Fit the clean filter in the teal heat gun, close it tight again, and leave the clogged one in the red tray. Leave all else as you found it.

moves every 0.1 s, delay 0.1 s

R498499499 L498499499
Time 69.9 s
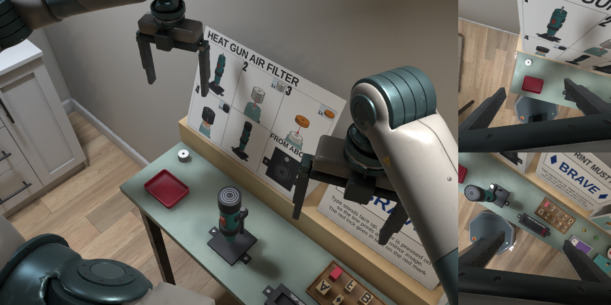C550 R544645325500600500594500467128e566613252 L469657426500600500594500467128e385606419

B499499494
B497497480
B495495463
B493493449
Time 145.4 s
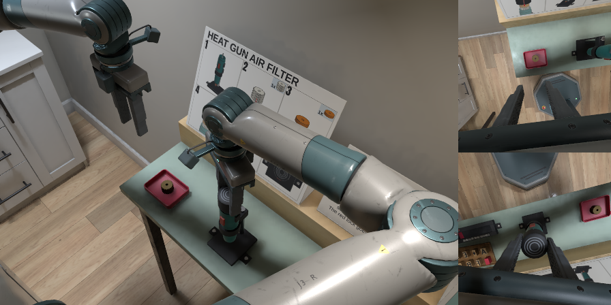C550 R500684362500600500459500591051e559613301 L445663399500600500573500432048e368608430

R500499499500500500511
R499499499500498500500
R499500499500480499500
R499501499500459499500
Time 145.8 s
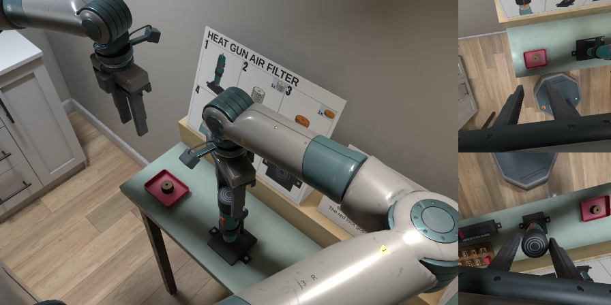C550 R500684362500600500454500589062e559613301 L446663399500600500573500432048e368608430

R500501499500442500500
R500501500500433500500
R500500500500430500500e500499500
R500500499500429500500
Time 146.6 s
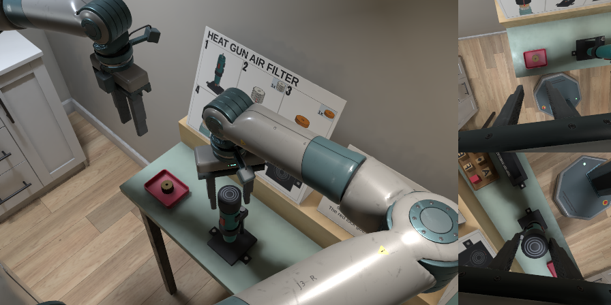C550 R500685362500600500407500462062e559614301 L445663399500600500573500432048e368609430

R500499499500429500500
R500499499500429500500
R500500498500429500500
R499500499500429499500
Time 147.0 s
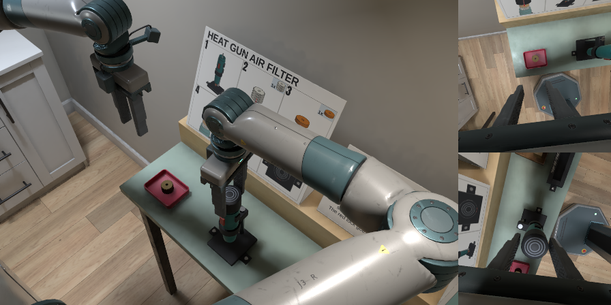C550 R500685362500600500462500408062e559614301 L446663399500600500573500432048e368608430

R499499499500428499500e499499502 Le500501500
R499499499500428500500
R499498499499429500500
R500498499499429500500
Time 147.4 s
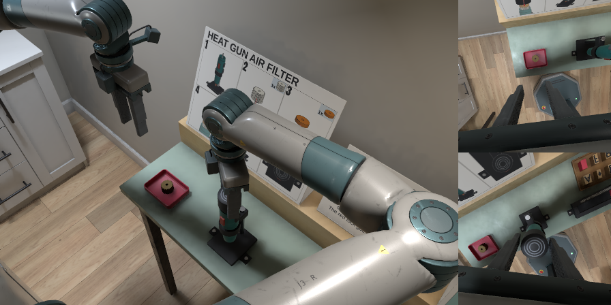C550 R500685362500600500540500408062e559614301 L446663399500600500573500432048e367608430

R500499499500429500500e499498501
R499499499500429500500
R499499499500429500500
R499499499500429500500
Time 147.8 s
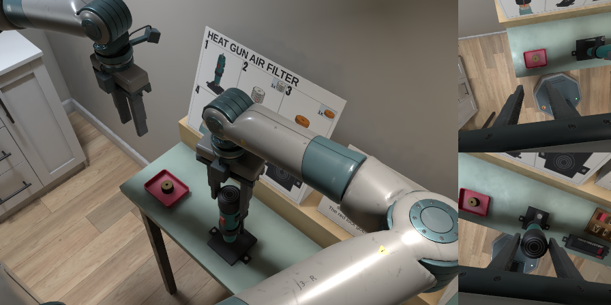C550 R500685362500600500593500464062e559613301 L446663399500600500573500432048e368609430

R500499499500429500500
R500500500500431500500e499500502
R500499500500448499500
hold
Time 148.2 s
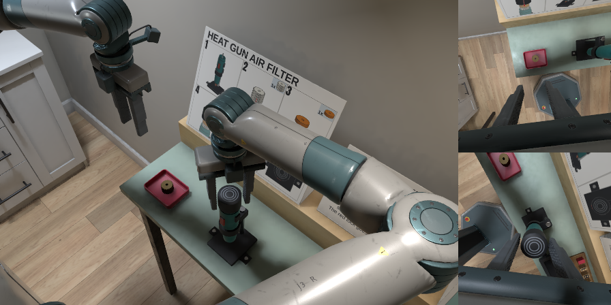C550 R500685362500600500593500537062e559614301 L446663399500600500573500432048e368608430

hold
R499499499500496500500
hold
hold
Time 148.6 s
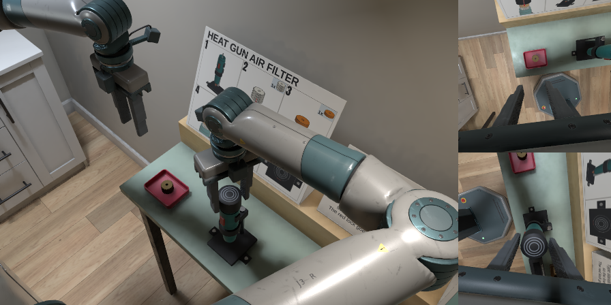C550 R500685362500600500588500547062e559613302 L446663399500600500573500432048e367608430

hold
R499500499500500500479
hold
hold
hold
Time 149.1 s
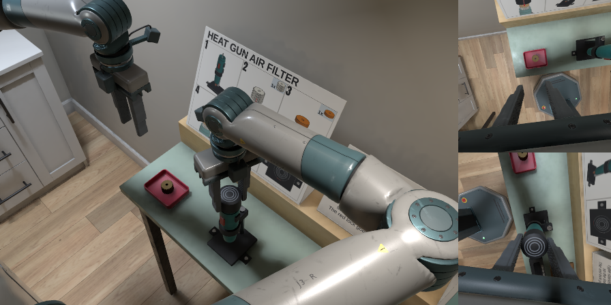C550 R500685362500600500588500547051e559613302 L445663399500600500573500432048e367608430

R500499499500510500500
R500499499500531500500
R500499499500551500500
R500499499500564500500
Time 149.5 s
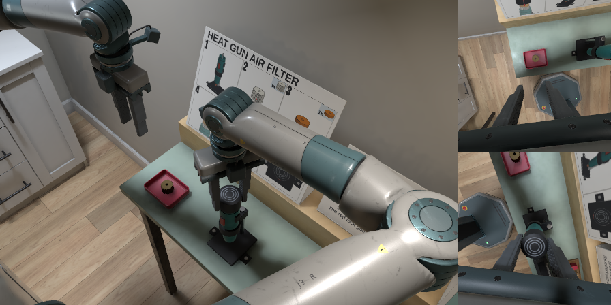C550 R500685362500600500597500522051e559614301 L445663399500600500573500432048e367608430

R501500499501569500500e499500501
R500500499501571500500
R500500499500571500500
R500500499500571500500
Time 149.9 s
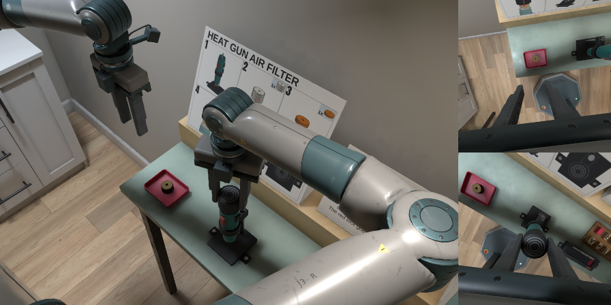C550 R500685362500600500585500448051e559614301 L445663399500600500573500432048e367608430

R500500499500571499500e499501501
R500500499500571499500
R500500499500571499500
R499500499500572499500e500499501
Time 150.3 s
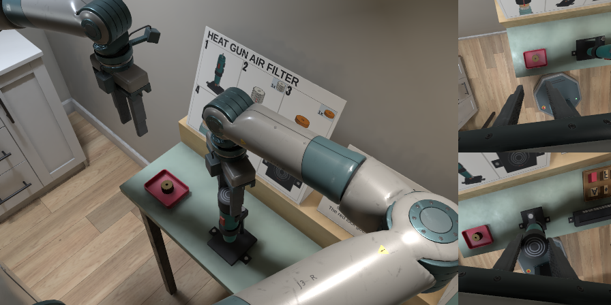C550 R500685362500600500522500403051e559614301 L445663399500600500573500432048e367608430

R499500499500572499500
R499500499500571499500
R499500499500571499500
R499500499500571499500e500499501
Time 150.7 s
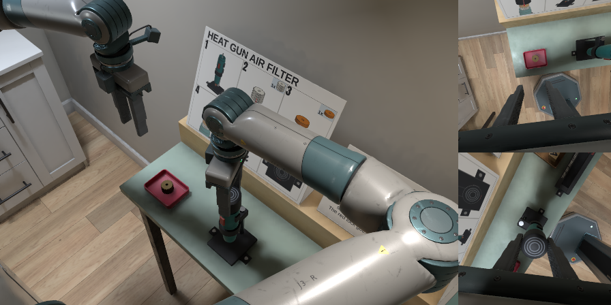C550 R500685362500600500446500416051e559614301 L446663399500600500573500432048e368608430

R499499499500571499500
R499499499500571499500
R499499499500572499500
R499499499500572500500
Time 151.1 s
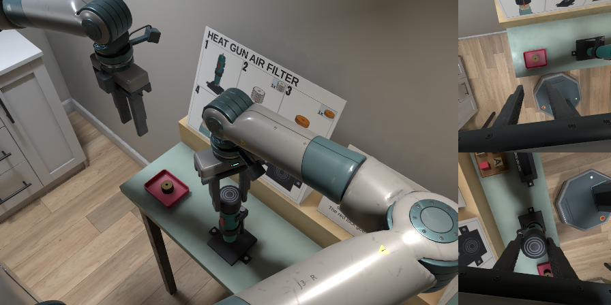C550 R500685362500600500402500480051e559614301 L446663399500600500573500432048e367608430

R499499499500572500500e499501502
R499499499500571499500
R499499499500571499500
R499499499500571500500e499499502 Le500501500
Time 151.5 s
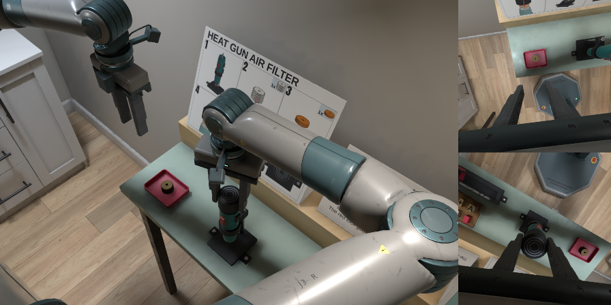C550 R500685362500600500417500556051e559614301 L446663399500600500573500432048e367608430

R499499500500561500500 Le501504500
R499499500500541500500
hold
hold
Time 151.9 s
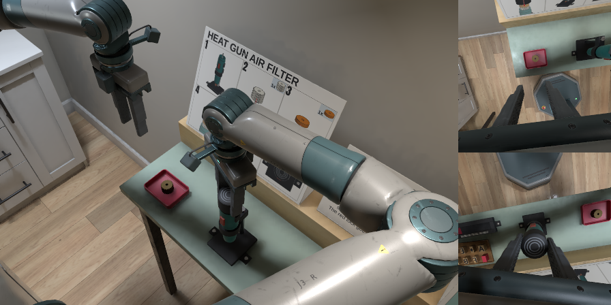C550 R500685362500600500457500590051e559614301 L446663399500600500573500432048e367608430

hold
hold
R499499499500500500514
R499499499500500500511
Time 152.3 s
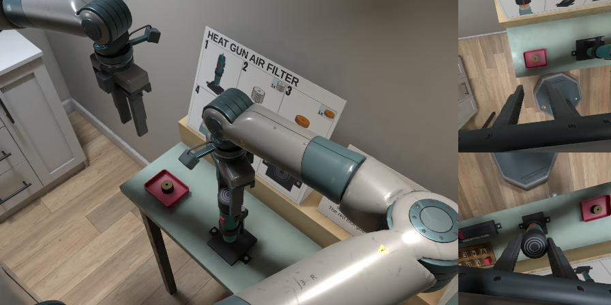C550 R500685362500600500459500591056e559614301 L446663399500600500573500432048e368608430

hold
hold
R500499499500498500500
R500499499500480500500
R500499499500459500500
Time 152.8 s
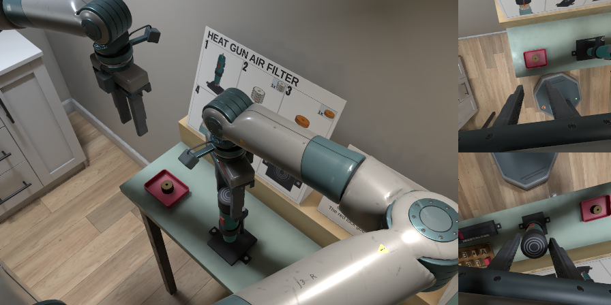C550 R500685362500600500458500591062e559614301 L446663399500600500573500432048e367608430

R499499499500441499500
R500499498500433499500
R499499499500430500500e500498500
R499500499500429500500
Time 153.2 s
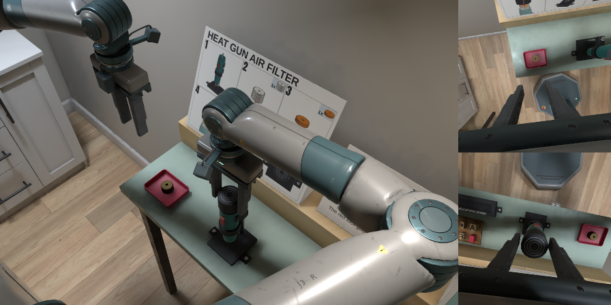C550 R500685362501600500413501549062e559614302 L446663399500600500573500432048e367608430

R499500499500429500500
R499499499500429500500
R499499499500429500500
R500500499499429500500e500501501
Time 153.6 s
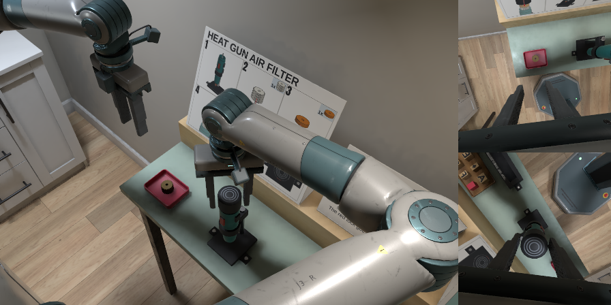C550 R500685362500600500404501472062e559614301 L446663399500600500573500432048e368609430

R500500499499429500500
R500500499500429500500
R499500499500429500500
R500499499500428500500e499498501
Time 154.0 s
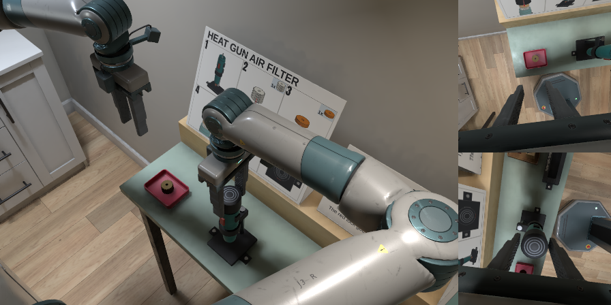C550 R500685362500600500453500412062e559615301 L446663399500600500573500432048e368608430

R500499499500428500500
R500499500500429500500
R499499500500429500500
R499498500500429500500
